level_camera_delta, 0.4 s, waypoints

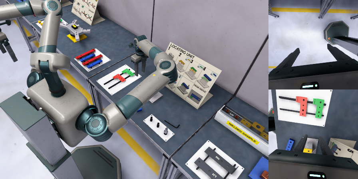R 39 954 1050, 0 100 -1, 75 1 66, 54. L -788 754 992, 0 100 0, 78 0 -63, 128. Base. Camera 1069, 0 73 68, 100 0 0

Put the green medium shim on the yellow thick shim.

R417541616501499500500 L500500500 B500500500
